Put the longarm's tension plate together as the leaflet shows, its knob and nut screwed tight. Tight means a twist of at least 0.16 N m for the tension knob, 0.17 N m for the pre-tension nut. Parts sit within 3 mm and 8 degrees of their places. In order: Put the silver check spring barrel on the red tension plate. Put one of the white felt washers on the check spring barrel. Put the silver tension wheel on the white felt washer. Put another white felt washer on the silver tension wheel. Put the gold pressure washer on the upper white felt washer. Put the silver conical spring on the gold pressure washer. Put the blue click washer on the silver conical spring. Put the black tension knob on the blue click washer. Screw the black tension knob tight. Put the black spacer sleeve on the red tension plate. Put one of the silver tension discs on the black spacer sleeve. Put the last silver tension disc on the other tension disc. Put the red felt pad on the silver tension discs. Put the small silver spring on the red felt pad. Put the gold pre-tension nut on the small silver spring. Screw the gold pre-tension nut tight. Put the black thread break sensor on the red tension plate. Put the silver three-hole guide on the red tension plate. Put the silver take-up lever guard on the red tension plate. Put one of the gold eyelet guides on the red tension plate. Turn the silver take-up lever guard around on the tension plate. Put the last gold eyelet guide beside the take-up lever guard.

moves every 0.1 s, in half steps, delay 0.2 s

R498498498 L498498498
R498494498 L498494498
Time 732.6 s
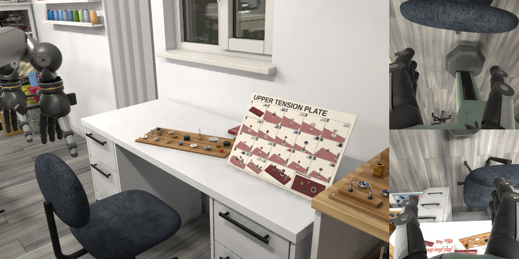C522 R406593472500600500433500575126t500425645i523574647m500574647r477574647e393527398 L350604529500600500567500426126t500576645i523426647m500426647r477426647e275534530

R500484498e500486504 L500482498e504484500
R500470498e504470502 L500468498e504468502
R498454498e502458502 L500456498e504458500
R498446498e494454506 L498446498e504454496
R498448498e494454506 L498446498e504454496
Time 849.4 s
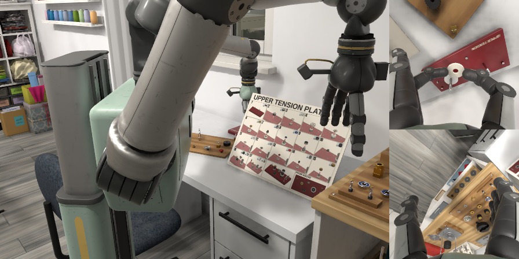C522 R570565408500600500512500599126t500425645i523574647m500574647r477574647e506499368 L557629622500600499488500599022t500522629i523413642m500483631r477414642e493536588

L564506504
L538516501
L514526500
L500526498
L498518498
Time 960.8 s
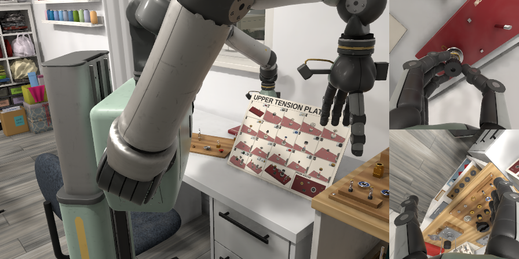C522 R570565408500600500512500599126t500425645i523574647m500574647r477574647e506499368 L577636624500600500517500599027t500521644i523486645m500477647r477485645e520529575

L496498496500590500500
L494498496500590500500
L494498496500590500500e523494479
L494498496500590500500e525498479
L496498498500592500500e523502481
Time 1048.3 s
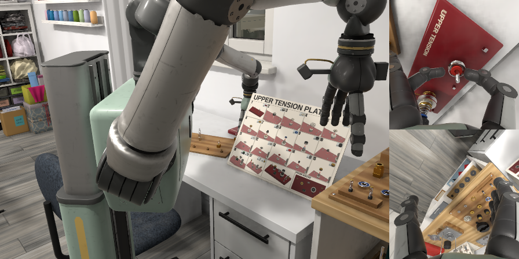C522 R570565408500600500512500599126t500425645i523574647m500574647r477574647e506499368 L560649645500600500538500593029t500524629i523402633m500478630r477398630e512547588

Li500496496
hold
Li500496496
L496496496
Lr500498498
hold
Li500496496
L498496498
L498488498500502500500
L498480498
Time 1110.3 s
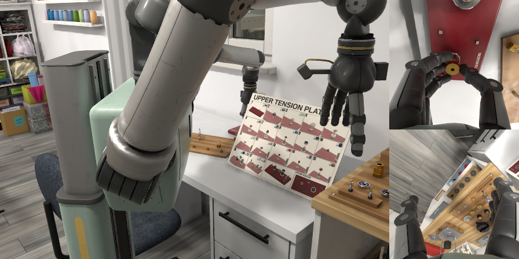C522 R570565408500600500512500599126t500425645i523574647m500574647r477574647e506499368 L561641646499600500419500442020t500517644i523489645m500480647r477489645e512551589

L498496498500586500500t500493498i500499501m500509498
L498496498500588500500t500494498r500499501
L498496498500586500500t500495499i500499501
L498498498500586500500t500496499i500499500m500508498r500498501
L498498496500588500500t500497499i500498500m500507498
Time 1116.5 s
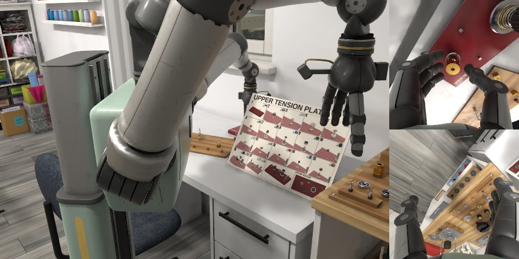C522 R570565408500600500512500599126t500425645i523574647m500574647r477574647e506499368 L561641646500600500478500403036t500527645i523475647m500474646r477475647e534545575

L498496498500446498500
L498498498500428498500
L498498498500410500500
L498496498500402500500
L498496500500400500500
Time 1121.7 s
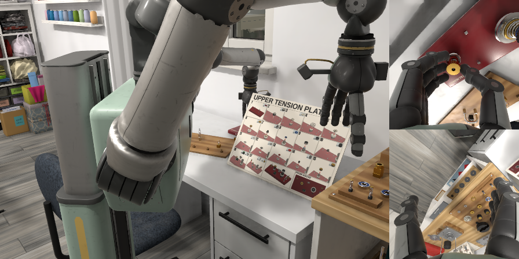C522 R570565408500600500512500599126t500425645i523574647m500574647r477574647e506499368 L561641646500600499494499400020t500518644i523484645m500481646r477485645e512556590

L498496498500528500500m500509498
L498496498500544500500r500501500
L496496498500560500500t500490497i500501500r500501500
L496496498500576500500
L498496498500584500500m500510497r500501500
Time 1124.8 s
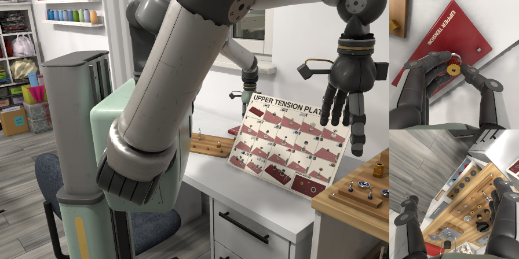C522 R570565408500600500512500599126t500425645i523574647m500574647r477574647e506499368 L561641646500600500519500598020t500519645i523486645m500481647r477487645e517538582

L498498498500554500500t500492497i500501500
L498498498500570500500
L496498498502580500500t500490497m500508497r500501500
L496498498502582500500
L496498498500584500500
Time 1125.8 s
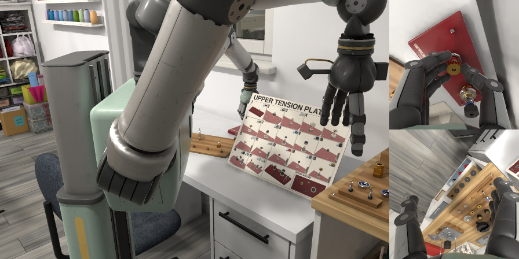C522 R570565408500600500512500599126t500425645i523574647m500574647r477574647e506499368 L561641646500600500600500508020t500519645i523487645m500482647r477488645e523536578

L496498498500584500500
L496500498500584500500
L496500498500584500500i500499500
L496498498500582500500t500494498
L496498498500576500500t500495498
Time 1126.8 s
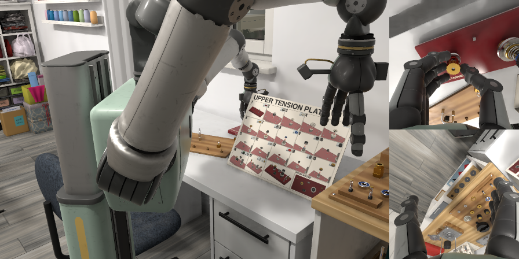C522 R570565408500600500512500599126t500425645i523574647m500574647r477574647e506499368 L561641646500600500526500403021t500519645i523485646m500481647r477486646e531542575

Li500499500m500505498r500499500
Lt500498499
Lt500497499
L498498500500506500500t500496499m500507498
L498498498500516500500t500494498i500501500m500508498r500501500
L496500498500528500500
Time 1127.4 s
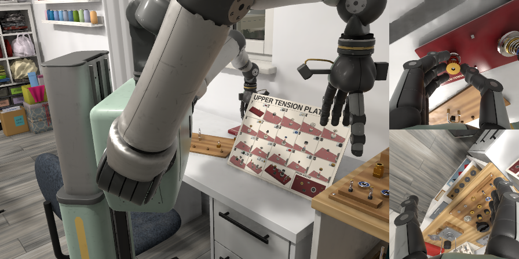C522 R570565408500600500512500599126t500425645i523574647m500574647r477574647e506499368 L561641646500600500520500402021t500519645i523484646m500480647r477485646e532543575

L496500498500542500500r500502500
L496498498500550500500
L496498498500552500500
L498498498500552500500t500496499m500507498
L496498498500552500500r500499500
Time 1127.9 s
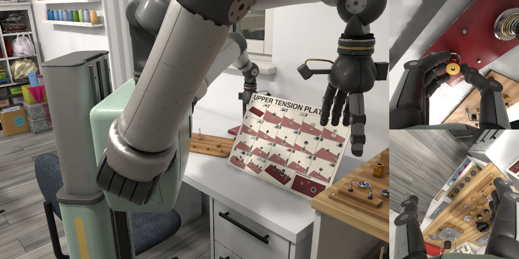C522 R570565408500600500512500599126t500425645i523574647m500574647r477574647e506499368 L561641646500600500485500401020t500518645i523485646m500480647r477487646e533545575

L496498498500546500500t500497499e498506504
L498498498500534500500i500499500m500506498
L498498498500520498500r500499500
L498498498500510500500
Lm500508498
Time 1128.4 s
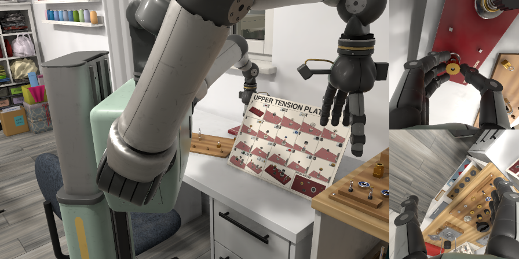C522 R570565408500600500512500599126t500425645i523574647m500574647r477574647e506500368 L561641646500600500447500415021t500518645i523485646m500480647r477486646e534547575

Lt500496499i500501500r500501500
Lt500495499m500509498
Lt500497499m500504499
Lt500501500i500499500m500499500r500499500
hold
Lt500501500i500498500m500499500r500498500
Lt500501500i500498500r500498500
Lt500502500i500498500m500499500r500497500
Lt500505500i500495500m500496500r500494500
Lt500508499i500492500m500493499r500491500
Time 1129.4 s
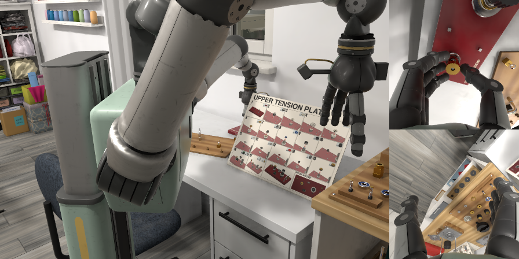C522 R570565408500600500512500599126t500425645i523574647m500574647r477574647e506500368 L561642646499600500445500417024t500520645i523484646m500478647r477485646e534547575

Lm500495499r500492500
Lt500504500i500495501m500498500
Lt500502500m500501500
hold
L498496498500492498500i500499500
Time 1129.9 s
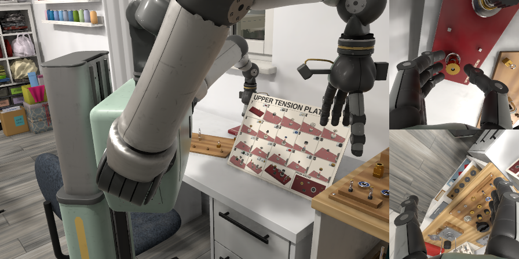C522 R570565408500600500512500599126t500425645i523574647m500574647r477574647e506500368 L561642646499600500445500417037t500527645i523476646m500472647r477475646e534547575

L498496498500480498500
L498498498500462500500
L498496498500442500500
L498496498500424500500
L500496498500410500500
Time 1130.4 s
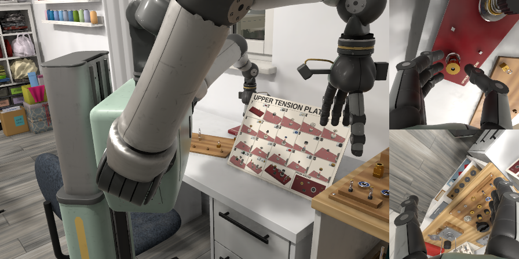C522 R570565408500600500512500599126t500425645i523574647m500574647r477574647e506500368 L561641646500600500459500409037t500528645i523474647m500474647r477474646e533546575

L500498498500400500500
L498498498500398500500
L498496498502396500500
L498496500502396500500
L500496498500398500500
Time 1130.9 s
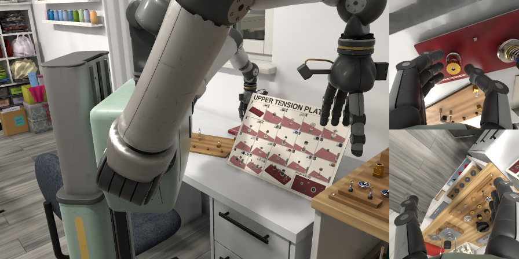C522 R570565408500600500512500599126t500425645i523574647m500574647r477574647e506500368 L561642646500600499541499409037t500528645i523474647m500474647r477474646e529541576

L498498498500398500500
L498498500500398500500
L496498500500398502500
L496498500500396502500
L498496498502396500500
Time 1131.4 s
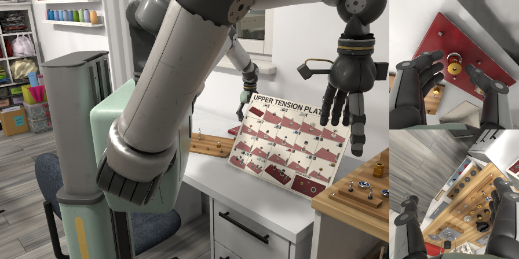C522 R570565408500600500512500599126t500425645i523574647m500574647r477574647e506500368 L561641646501600499599499483037t500528645i523474647m500474647r477474646e524537577

L498496498502398500500
L498496498500398500500
L498498498500396500500
L498498498500396500500
L496496498500398502500
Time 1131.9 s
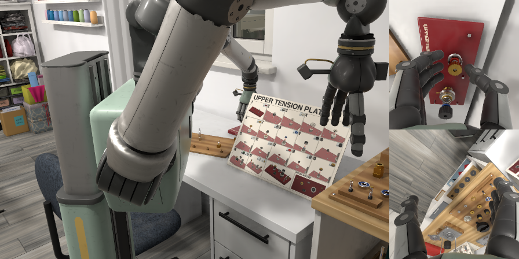C522 R570565408500600500512500599126t500425645i523574647m500574647r477574647e506500368 L560641646500600500569500572037t500528645i523474647m500474647r477474646e519537580

L496496498500398502500
L498498498500398500500
L498498498500396500500
L498498496500396500500
L498496496500398500500e498516508
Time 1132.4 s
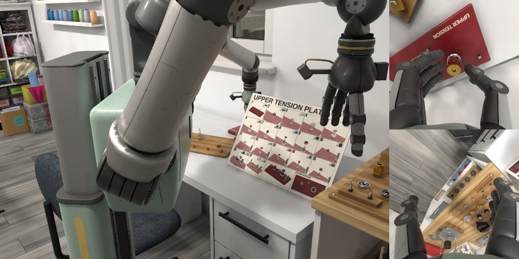C522 R570565408500600500512500599126t500425645i523574647m500574647r477574647e506500368 L560641646500600500478500598037t500528645i523474647m500474647r477474646e514540584

L498498498500398500500
L498498498500396502500
L498498496500396500500
L498498498500398500500
L498496498500404500500
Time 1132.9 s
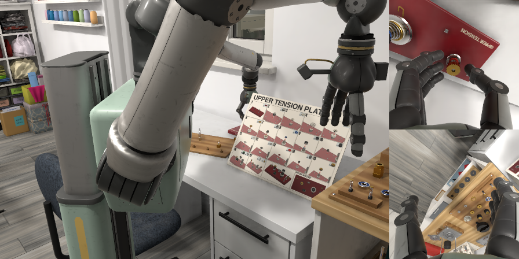C522 R570565408500600500512500599126t500425645i523574647m500574647r477574647e506500368 L561641646500600500407500536037t500528645i523474647m500474647r477474646e513546587

L498496498500416500500
L498496496500434500500
L496498498500454500500
L496498498500472500500
hold
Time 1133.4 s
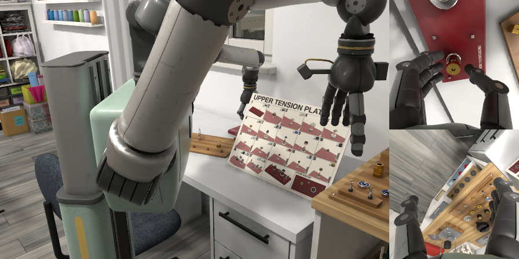C522 R570565408500600500512500599126t500425645i523574647m500574647r477574647e506500368 L561641646500600500410500456037t500528645i523474647m500474647r477474646e512551589

hold
hold
Lt500497500i500504500m500504500r500503500
Lt500493500i500505500m500507500r500506500
Lt500495500i500505500m500505500r500509500
Lt500495500i500505500m500505500r500504500
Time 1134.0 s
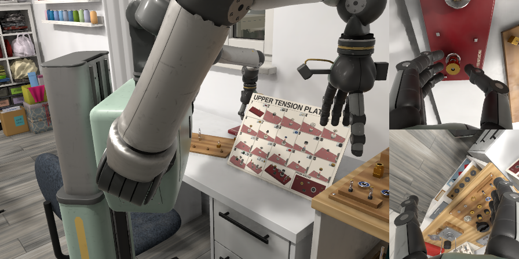C522 R570565408500600500512500599126t500425645i523574647m500574647r477574647e506500368 L561641646500600500417500445035t500527645i523475647m500474647r477475646e512552589

Lt500495500i500505500m500505500r500504500
Lt500499500i500501500m500501500r500499500
Lt500497499i500501499m500502499r500501500
Lt500494497i500502498m500504498r500503499
Lt500489495i500505498m500507497r500506498
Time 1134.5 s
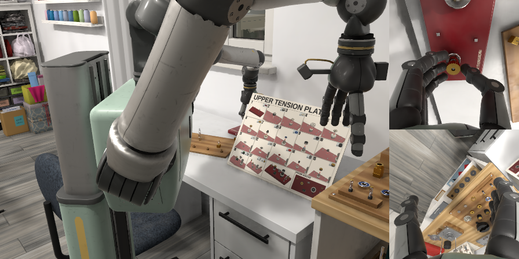C522 R570565408500600500512500599126t500425645i523574647m500574647r477574647e506500368 L561641646500600500416500445023t500520645i523481647m500480647r477482646e512552589

Lm500507498
L498496498500504500500t500491497i500504499m500508498r500504499
L498496498500514500500
L498496498502528500500m500509498
L498498498502542500500i500501500r500501500
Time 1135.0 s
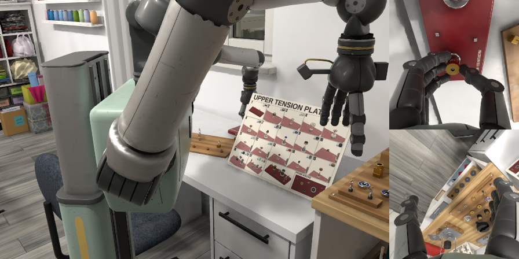C522 R570565408500600500512500599126t500425645i523574647m500574647r477574647e506500368 L561641646500600499415500447020t500517643i523486644m500480647r477488644e512552589

L498498498500556500500m500510497
L498498500500570500500t500491497i500501500r500501500
L498498500500578500500
L498496498500582500500
L496498498500584500500
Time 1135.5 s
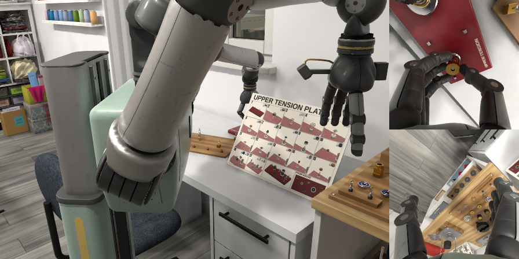C522 R570565408500600500512500599126t500425645i523574647m500574647r477574647e506500368 L560642646500600500400500495020t500517643i523488644m500480647r477489644e512549588

L498498496500584500500i500501500m500510497
L498496496500582500500
L498496496500582500500r500501500
L498496498500574500500
L496496496500562500500
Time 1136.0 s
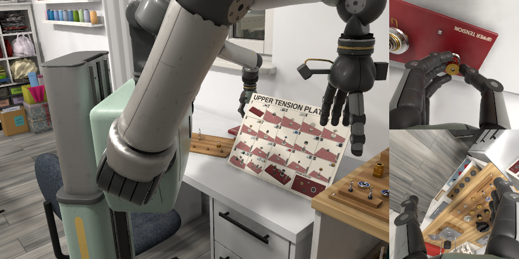C522 R570565408500600500512500599126t500425645i523574647m500574647r477574647e506500368 L560641646500600500426500567020t500517644i523489644m500480647r477489644e513544586

L496496496500548500500
L496496496500534500500
L498498496500520500500
L496498496500508500500t500490497m500511497
hold
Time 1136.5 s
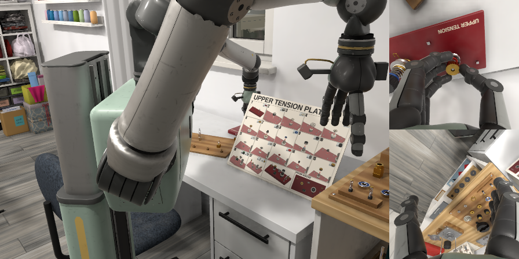C522 R570565408500600500512500599126t500425645i523574647m500574647r477574647e506500368 L560641646500600500465500594020t500517644i523489644m500480647r477490644e514541584

hold
Lt500491497
Lt500485494i500503499m500514496r500503499
Lt500479490i500506498m500517494r500506498
hold
L498498494t500480491i500504499m500518494r500504499
Lt500483492
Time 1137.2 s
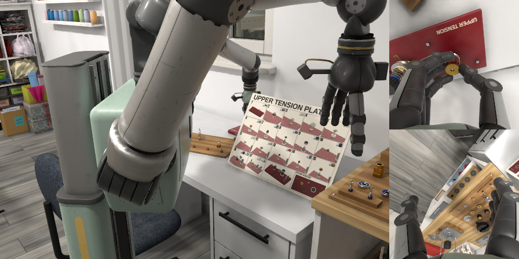C522 R570565408500600500512500599126t500425645i523574647m500574647r477574647e506500368 L560641647500600500467500594019t500516644i523493643m500479647r477494643e514541584

Lt500484493i500500501m500518494r500500501
Lt500486494i500498501m500517495r500498501
Lt500487495m500516495
Lt500488495r500498500
L496498494500504500500t500489496i500498501m500514496r500498501
L496498494500514500500t500489496i500498501r500498501
L498498496500522500500r500498501
L498498496500524500500t500489496i500498500m500513496
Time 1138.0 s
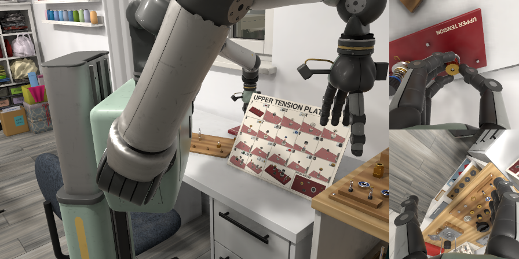C522 R570565408500600500512500599126t500425645i523574647m500574647r477574647e506500368 L560641646500600500470500595019t500516644i523493644m500480647r477493644e514541584

L496498496500526500500t500490496m500512496
L496498494500526500500i500499500r500499500
L496498494500524500500
L496498496500524500500t500489496
L496498496500518500500t500488495m500513496
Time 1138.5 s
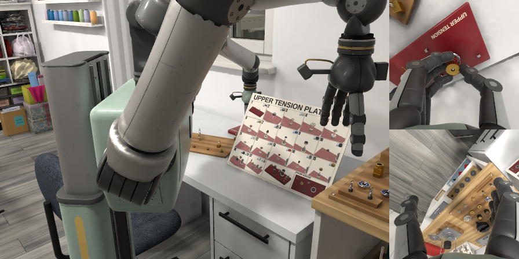C522 R570565408500600500512500599126t500425645i523574647m500574647r477574647e506500368 L561641646500600500494500600019t500517645i523491644m500480647r477492644e515540583

Lt500487495i500501500r500501500
hold
hold
L496498496498508500500
L496498494498516500500
